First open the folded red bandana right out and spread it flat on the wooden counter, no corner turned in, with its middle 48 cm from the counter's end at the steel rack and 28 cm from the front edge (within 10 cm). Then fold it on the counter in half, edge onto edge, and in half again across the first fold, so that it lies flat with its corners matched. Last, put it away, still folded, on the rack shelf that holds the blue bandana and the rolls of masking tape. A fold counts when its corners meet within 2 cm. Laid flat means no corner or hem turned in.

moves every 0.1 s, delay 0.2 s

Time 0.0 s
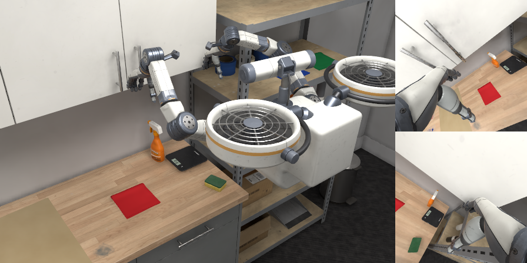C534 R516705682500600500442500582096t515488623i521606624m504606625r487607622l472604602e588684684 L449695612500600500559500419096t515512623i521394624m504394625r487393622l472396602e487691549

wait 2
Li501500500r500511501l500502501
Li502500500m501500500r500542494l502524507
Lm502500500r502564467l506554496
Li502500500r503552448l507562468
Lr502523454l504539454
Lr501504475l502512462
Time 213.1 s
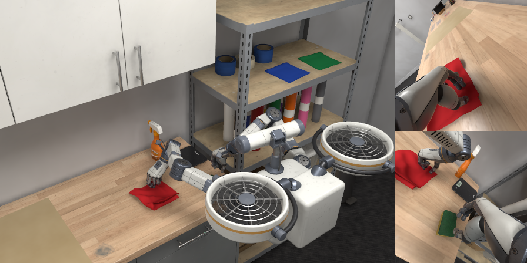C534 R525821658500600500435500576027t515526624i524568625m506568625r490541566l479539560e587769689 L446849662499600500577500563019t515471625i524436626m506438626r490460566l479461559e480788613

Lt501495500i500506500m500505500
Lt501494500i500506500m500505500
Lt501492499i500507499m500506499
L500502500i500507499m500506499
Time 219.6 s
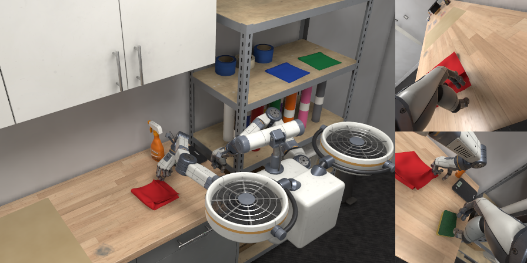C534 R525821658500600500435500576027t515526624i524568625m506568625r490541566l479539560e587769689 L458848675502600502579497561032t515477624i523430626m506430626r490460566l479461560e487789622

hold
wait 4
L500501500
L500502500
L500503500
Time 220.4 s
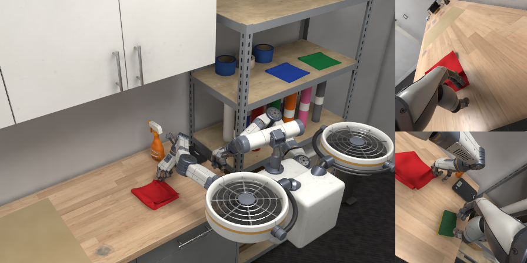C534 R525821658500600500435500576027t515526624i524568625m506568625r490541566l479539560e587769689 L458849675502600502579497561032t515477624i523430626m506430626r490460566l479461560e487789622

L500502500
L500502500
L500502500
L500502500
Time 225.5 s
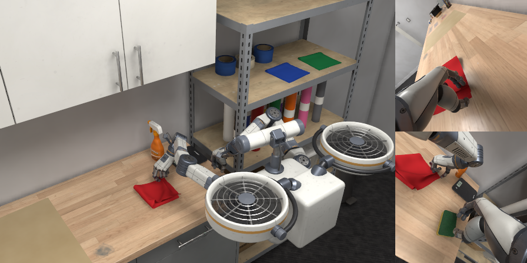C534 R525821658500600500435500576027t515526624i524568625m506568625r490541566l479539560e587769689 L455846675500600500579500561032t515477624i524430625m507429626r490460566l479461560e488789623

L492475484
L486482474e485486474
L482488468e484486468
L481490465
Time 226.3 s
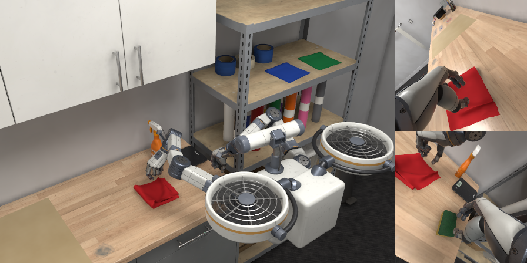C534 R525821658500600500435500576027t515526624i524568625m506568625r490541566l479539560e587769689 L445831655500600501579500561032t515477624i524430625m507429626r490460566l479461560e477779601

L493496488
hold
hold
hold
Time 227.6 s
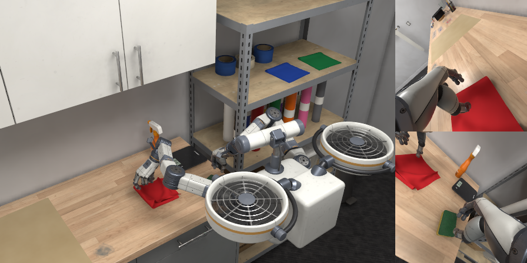C534 R525821658500600500435500576027t515526624i524568625m506568625r490541566l479539560e587769689 L434836644500600500582500557056t515488624i524418625m507418625r490460566l479461560e474783593

L497520498
L498519499
L499515500
L499510500
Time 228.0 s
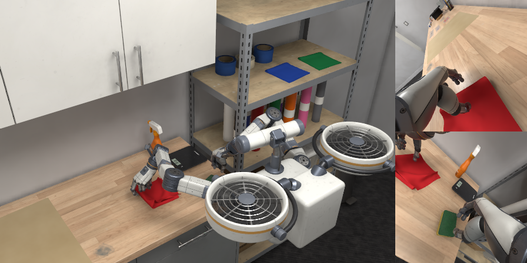C534 R525821658500600500435500576027t515526624i524568625m506568625r490541566l479539560e587769689 L432845643500600500582500557056t515489624i524418625m507418625r490460566l479461560e473786593

L500505500
hold
L500500500
hold
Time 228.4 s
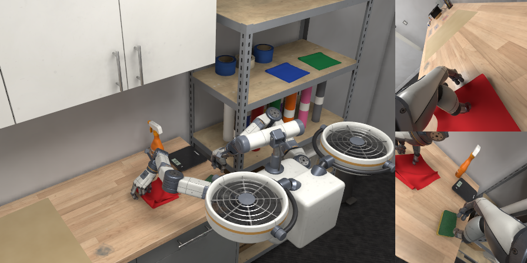C534 R525821658500600500435500576027t515526624i524568625m506568625r490541566l479539560e587769689 L432849643500600500582500557056t515489624i524418625m507418625r490460566l479461560e473787593

Lt500502500i500498500m500499500
L500501500
L500502500
L500503500
L500503500
L500503500
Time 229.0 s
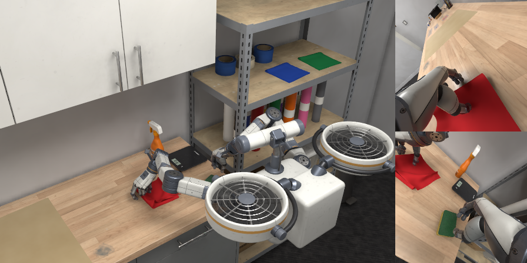C534 R525821658500600500435500576027t515526624i524568625m506568625r490541566l479539560e587769689 L432849643500600500582500557059t515490624i524416625m507417625r490460566l479461560e473788593

L500504500
hold
L500504500500500500500
hold
hold
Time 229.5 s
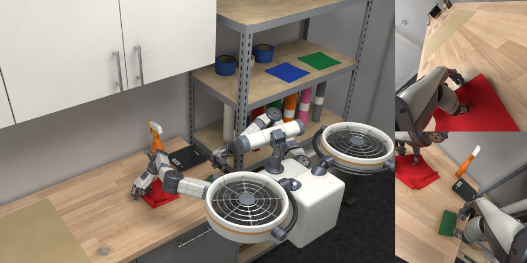C534 R525821658500600500435500576027t515526624i524568625m506568625r490541566l479539560e587769689 L432850643500600501582500557059t514490624i524416625m507417625r490460566l479461560e473788593

Lt501494500i500505500m500505500
L501503500
L502503500i500505500
L501503500t501495500i500505500m500504500
L501503500t501495500i500505500m500504500
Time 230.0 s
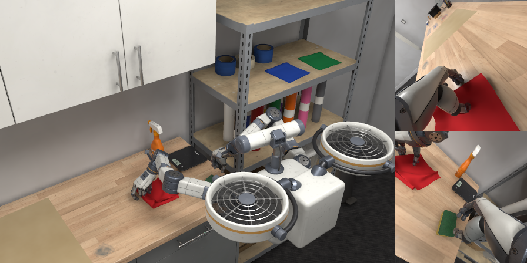C534 R525821658500600500435500576027t515526624i524568625m506568625r490541566l479539560e587769689 L432850643500600501582499557053t514488624i524420625m507421625r490460566l479461560e473788593

L501503500i500505500m500504500
L501503501t501500500i500505500m500504500
L501503501i500505500m500504500
L502503501i500505500m500504500
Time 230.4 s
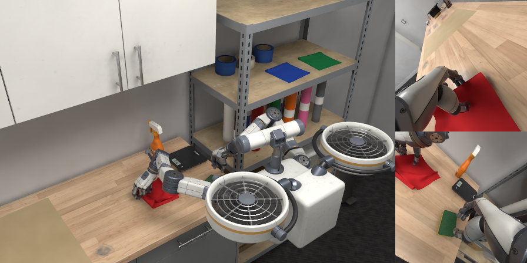C534 R525821658500600500435500576027t515526624i524568625m506568625r490541566l479539560e587769689 L433850643500600501582499557045t515485624i524426626m507425625r490460566l479461560e473788593

Li500505500m500504501
L502503501i500506500m500504501
L502503501i500506500m500505500
L502503501i500506500m500506500
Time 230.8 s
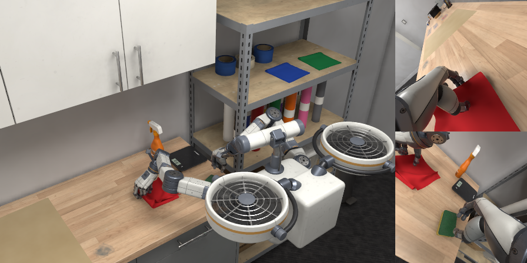C534 R525821658500600500435500576027t515526624i524568625m506568625r490541566l479539560e587769689 L433850644500600501582500557039t515485624i524432626m507430625r490460566l479461560e473788593

L503503501i500506500m500506500
L503503502i500506500m500505500
Li500506500m500506500
L502503501i500506500m500506500
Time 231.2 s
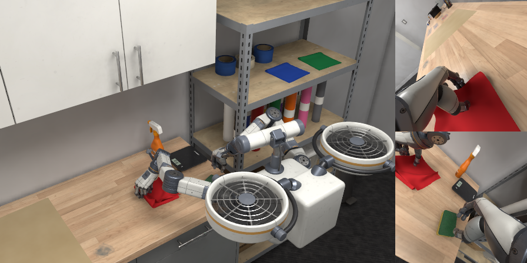C534 R525821658500600500435500576027t515526624i524568625m506568625r490541566l479539560e587769689 L434850644500600501582500557031t515484624i524440626m507437626r490460566l479461560e473788594

L502503501i500506500m500506500
L503503502i500507499m500506499
Li500507499m500506500
L503503501i500506499m500506500
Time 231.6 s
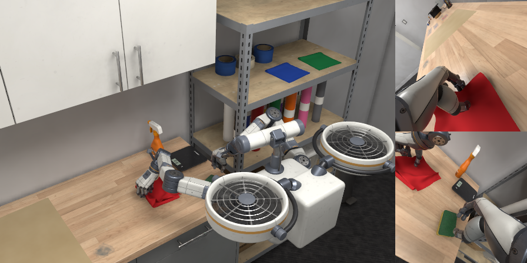C534 R525821658500600500435500576027t515526624i524568625m506568625r490541566l479539560e587769689 L434850645500600501582500557026t515485624i524446626m507444626r490460566l479461560e473788594

L503503501m500506500
Lt500495500
L502503501t500485499i498504499m499504498r500500499l500500499
Lt501476496i497508496m498508495r500500497l500500497
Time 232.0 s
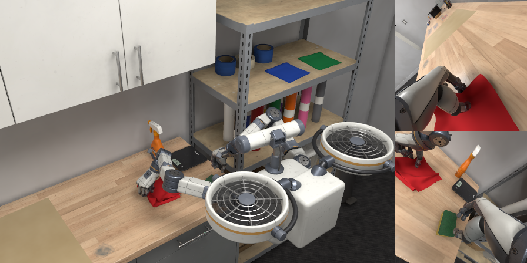C534 R525821658500600500435500576027t515526624i524568625m506568625r490541566l479539560e587769689 L435850645500600501582500557021t515487624i525452625m507450626r490460566l479461560e473788594

Lt502471494i495512495m498511494l501500497
Lt502476494m499511495r500500497
Lr500500497l501499497
Lt503479494
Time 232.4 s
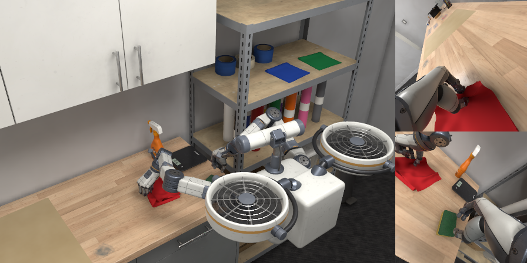C534 R525821658500600500435500576027t515526624i524568625m506568625r490541566l479539560e587769689 L436850645500600501582500557003t514474623i521457623m505455623r490460563l479461557e473788594

Lt503479494m499509495r500500497
Lr500500497l500500498
Lt503479494l500500498
Lr500499497l500500498
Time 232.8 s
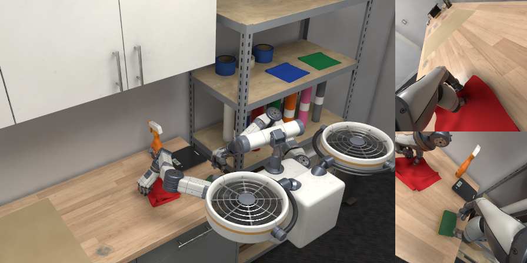C534 R525821658500600500435500576027t515526624i524568625m506568625r490541566l479539560e587769689 L436850645500600501582500557002t514472623i519455624m506456624r490460560l479460554e473788594

Lt503478494m498508495l500499498
L500502500
L499499499r499499499
L498494499l500499499
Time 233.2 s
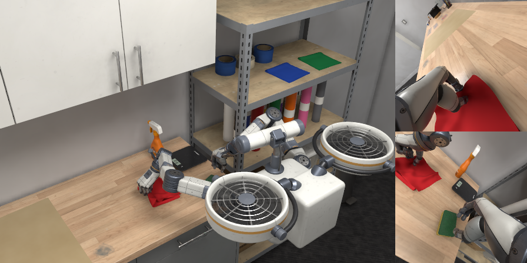C534 R525821658500600500435500576027t515526624i524568625m506568625r490541566l479539560e587769689 L436850645500600501582500557002t515472624i519455624m507456624r490459557l479459552e474788594

L497489498r499499499
L495485496r500498499
L492485494t502479493
L491487494
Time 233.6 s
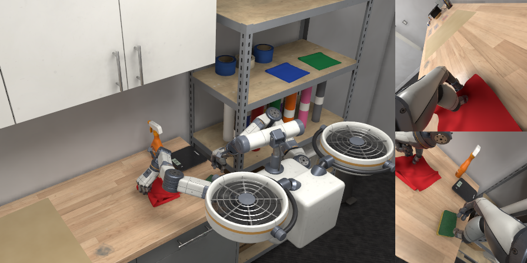C534 R525821658500600500435500576027t515526624i524568625m506568625r490541566l479539560e587769689 L435846645500600500582500557001t515471624i519454624m506456624r490458556l478458551e474787593

L493490495
L495492496
hold
hold
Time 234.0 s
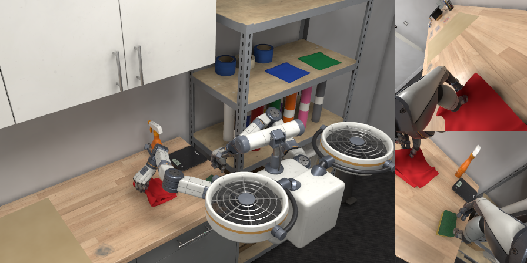C534 R525821658500600500435500576027t515526624i524568625m506568625r490541566l479539560e587769689 L431841642500600500582500557001t515470624i519454624m506456624r490457556l478458551e473785591

hold
hold
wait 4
L499503499
L498506498
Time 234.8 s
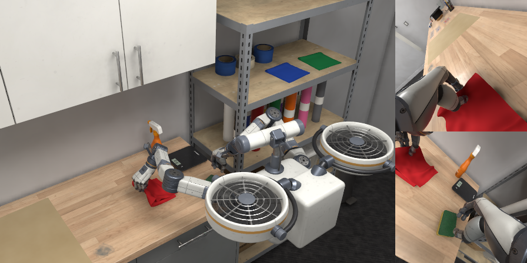C534 R525821658500600500435500576027t515526624i524568625m506568625r490541566l479539560e587769689 L431841642500600500582500557001t515470624i519454624m506456624r490457556l478458551e473785591

L496509497
L495511496
L496511496
L497508498
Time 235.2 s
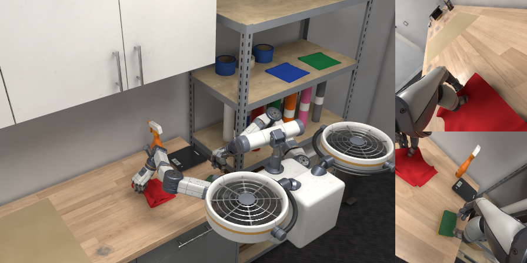C534 R525821658500600500435500576027t515526624i524568625m506568625r490541566l479539560e587769689 L430844641500600500582500557001t515470624i519454624m506456624r490457556l478458551e473787591

hold
hold
hold
L500500500
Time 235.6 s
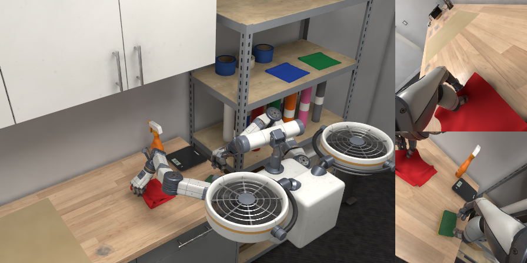C534 R525821658500600500435500576027t515526624i524568625m506568625r490541566l479539560e587769689 L429846640500600500582500557001t515470624i519454624m506456624r490457556l478458551e473788591

Lt502480494
L499500499t502487496i503505498m499500498r500501502l500501501
L498500498t501498499i504492501m501485501r500501504l501502505
L498500498t500507500i503475502m501478501r500502508l500501506
L497500498t500510501i502475501m500475501r500501505l501502507
L496500497i501481500m499484501
L494500495t500504501i501493499r500500502
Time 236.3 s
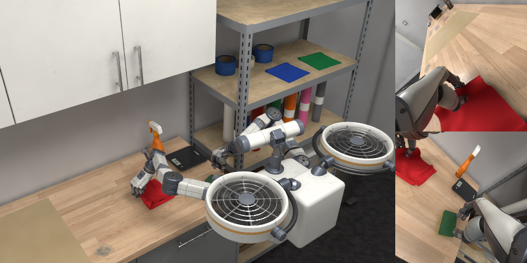C534 R525821658500600500435500576027t515526624i524568625m506568625r490541566l479539560e587769689 L428846640500600500582500557018t515472623i523440626m507439625r490459561l478460556e473788590

L491500492l500500501
L489500490i500501500r500500502
L486499488i500501500r500500502e500497493
L485498488
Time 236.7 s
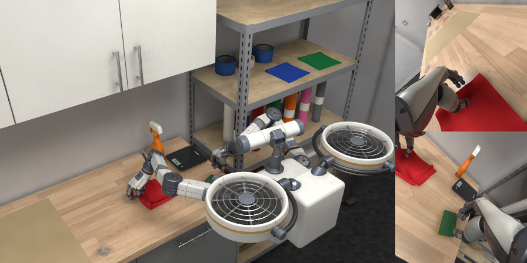C534 R525821658500600500435500576027t515526624i524568625m506568625r490541566l479539560e587769689 L425846637500600500582500557036t515479625i524427625m506428626r490459564l479461559e472788588

L485494488r500501501
L486491488
L489481491
L494472495
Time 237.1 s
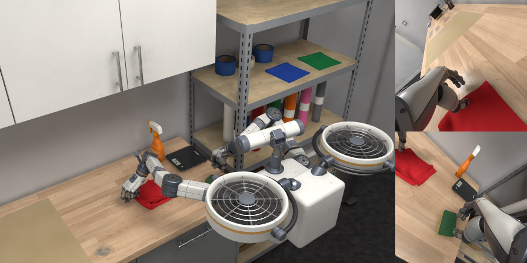C534 R525821658500600500435500576027t515526624i524568625m506568625r490541566l479539560e587769689 L419845631500600500582500557036t515479625i524428625m506428626r490459566l479461559e472787585

L503470501
L512473509
L521481519500498500500
L527490526500495500500
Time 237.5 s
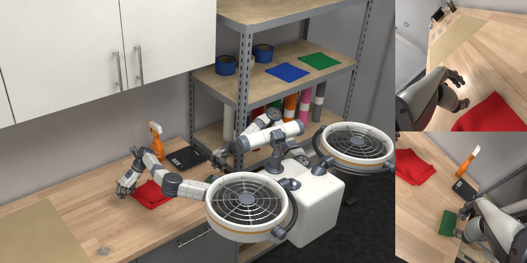C534 R525821658500600500435500576027t515526624i524568625m506568625r490541566l479539560e587769689 L418834630500600500582500557036t515479625i524428625m506428626r490460566l479461559e473783585

L529497529500493500500e506493526
L530501529500492500500e507494528
L524501523500493500500
L517502516500496499500
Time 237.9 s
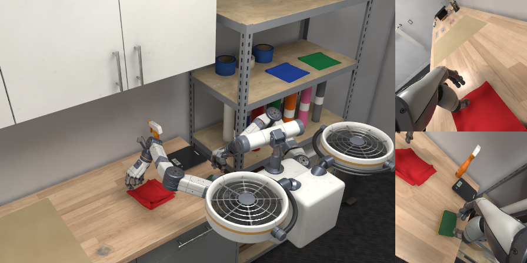C534 R525821658500600500435500576027t515526624i524568625m506568625r490541566l479539560e587769689 L429830642499600501577500563036t515479625i524428625m506428626r490460566l479461559e475781595

L509502508
L502500503500499500500
L500500500
hold
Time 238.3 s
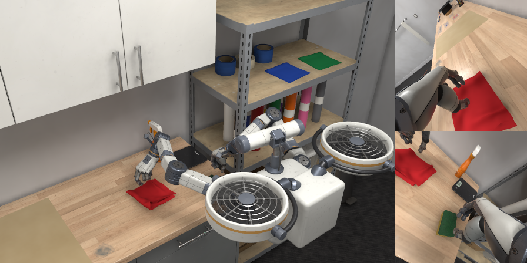C534 R525821658500600500435500576027t515526624i524568625m506568625r490541566l479539560e587769689 L435830647500600501574500567036t515479625i524428625m506428626r490460566l479461559e476781600

hold
L502500500500504500500t500505500i500494500m500495500
L505500500500509500500t500512500i500488500m500488500
L508500500500514500500
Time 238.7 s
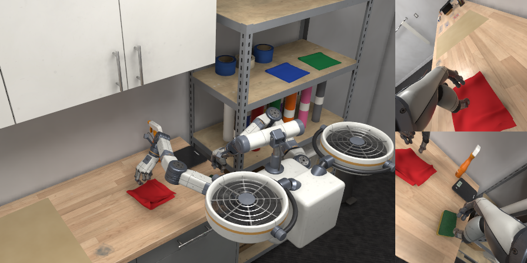C534 R525821658500600500435500576027t515526624i524568625m506568625r490541566l479539560e587769689 L436830647499600501574500567036t515479625i524428625m506428626r490460566l479461559e476781599

L510500500500517500500
L511501500500518500500
L511500500500519500500
L512501499500519500500
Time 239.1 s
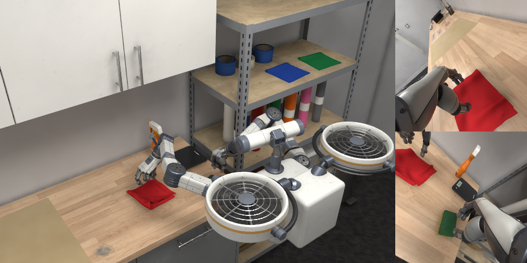C534 R525821658500600500435500576027t515526624i524568625m506568625r490541566l479539560e587769689 L439830648499600500587500550059t515490625i524417625m506416626r490460566l479461559e475781592

L511501499500519500500e499497482
L511501500500519500500e499498482
L511500500500518499500
L511501500500518499500
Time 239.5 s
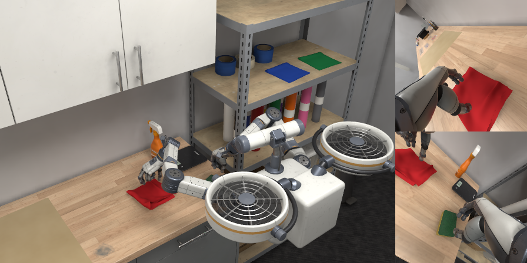C534 R525821658500600500435500576027t515526624i524568625m506568625r490541566l479539560e587769689 L444831647499600500597501523060t515490625i524416625m506416626r490460566l479461559e474780583

L511501499500518500500
L512501499500519500500
L511500500500519500500
L511501500500519500500
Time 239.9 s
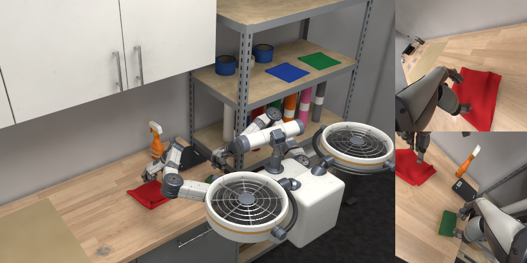C534 R525821658500600500435500576027t515526624i524568625m506568625r490541566l479539560e587769689 L449831647500600500600500495060t515490625i524416625m506416626r490460566l479461559e473782576

L511501500500519500500
L509501500500518500500
L508502500500518500500
L509503499500519500500
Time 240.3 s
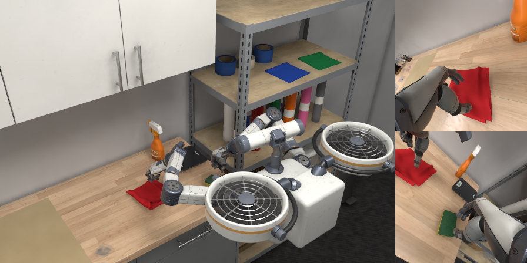C534 R525821658500600500435500576027t515526624i524568625m506568625r490541566l479539560e587769689 L454831647499600500594501467060t515490625i524416625m506416626r490460566l479461559e473785569

L509503499500519500500
L510504500500518499500
L512506500500518499500
L512508499501519500500
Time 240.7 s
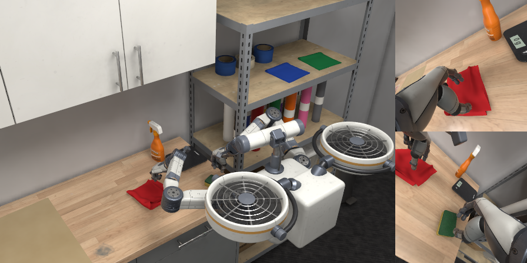C534 R525821658500600500435500576027t515526624i524568625m506568625r490541566l479539560e587769689 L458832647499600500582501442060t515490625i524416625m506416626r490460566l479461559e474788563

L512509498501519500500
L510509499500519500500
L509509500500519500500
L508510499500518500500
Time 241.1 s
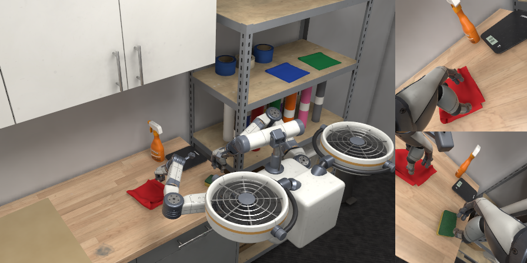C534 R525821658500600500435500576027t515526624i524568625m506568625r490541566l479539560e587769689 L463836647499600501562501422060t515490625i524416625m506416626r490460566l479461559e475791558

L508509499500518500500
L506507499500515500500
L505505499500511500500
L503503500
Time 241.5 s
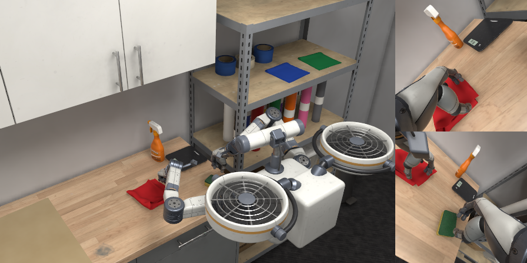C534 R525821658500600500435500576027t515526624i524568625m506568625r490541566l479539560e587769689 L466840647499600500539500408060t515490625i524416625m506416626r490460566l479461559e476794555

hold
hold
L500504499
L501509499
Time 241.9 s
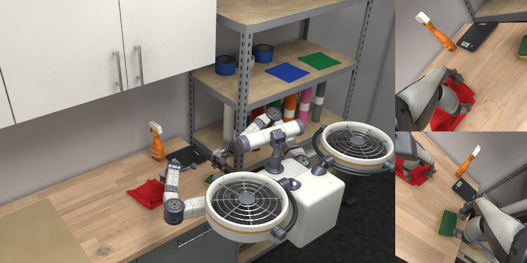C534 R525821658500600500435500576027t515526624i524568625m506568625r490541566l479539560e587769689 L467841646499600500532500405060t515490625i524416625m506416626r490460566l479461559e476794555

L501514499e501499499
L501516499
L501514500
L501512499
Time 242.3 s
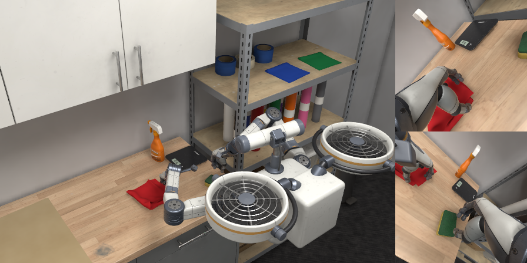C534 R525821658500600500435500576027t515526624i524568625m506568625r490541566l479539560e587769689 L468845646499600500532500405060t515490625i524416625m506416626r490460566l479461559e476794555

hold
L500502500
hold
L500500500
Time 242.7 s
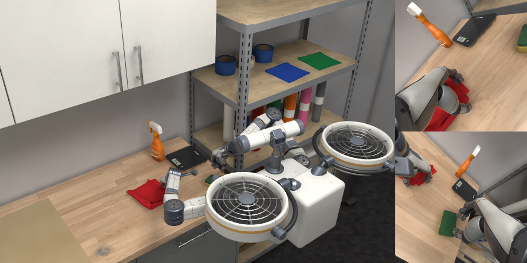C534 R525821658500600500435500576027t515526624i524568625m506568625r490541566l479539560e587769689 L468849646499600500532500405060t515490625i524416625m506416626r490460566l479461559e476795555

hold
L500500500
L500501500
L500503500
L500503500
L500503500
Lm501500500
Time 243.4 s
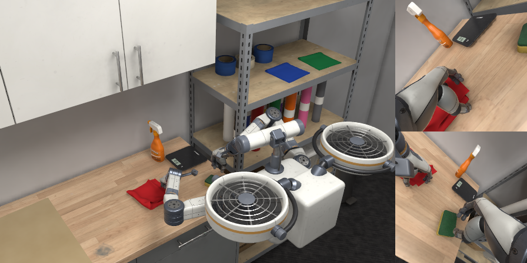C534 R525821658500600500435500576027t515526624i524568625m506568625r490541566l479539560e587769689 L468850646499600501532501405059t515490625i524416625m506416625r490460566l479461559e476795555

L500503499
hold
Lm500499500
hold
Lt500495500i500505500m500504501
Lm500504501
Li500505500m500504501
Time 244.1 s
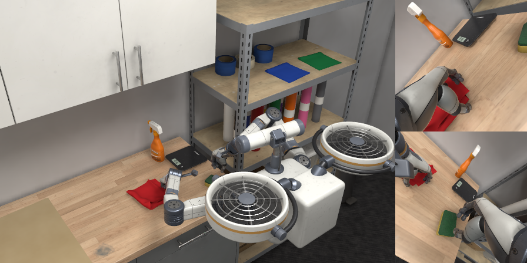C534 R525821658500600500435500576027t515526624i524568625m506568625r490541566l479539560e587769689 L468850646499600501532501405059t515490625i524417625m506417625r490460566l479461559e476795555

Lt500496500i500504500m500505500
Lt500498500i500501500m500501500
Lt500491499i499505500m500505499r500500498l500500499
Lt500498500i500501500m500501500r499500500l501500500
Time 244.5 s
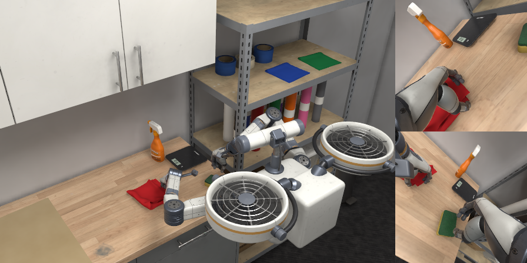C534 R525821658500600500435500576027t515526624i524568625m506568625r490541566l479539560e587769689 L468850646499600501532501405048t515485625i524423625m506421625r490460566l479461559e476795555

Lt500492499i500504500m500504500r500500499l500500499
Lt501489498i500506499m500506499r500500497l501500497
Lt500492499i500505500m500505500
Lt500497500r500500497
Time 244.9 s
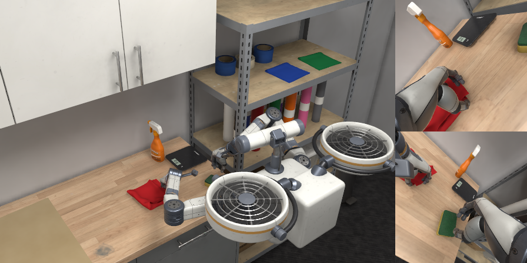C534 R525821658500600500435500576027t515526624i524568625m506568625r490541566l479539560e587769689 L468850646499600501532501405037t515478624i524427625m506425624r490460564l479461558e476795555

Li500501500m500502501r500500497l500500498
Lt500502501r500499498l500499498
Ll500499499
L500503499r500499501l500499501
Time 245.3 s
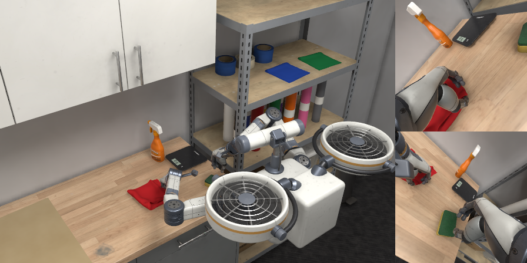C534 R525821658500600500435500576027t515526624i524568625m506568625r490541566l479539560e587769689 L468850646499600501532501405030t515475624i523431625m506429624r490460560l479460554e476795555

Lr500500502l500500502
Lt500502500r500500502
L500502499r500500502l500501502
L500497499r500500502
L500490499
L499481500500501499500l501500501
L497476499500500499500t500506501i500493501m500495501r500500502l501500502
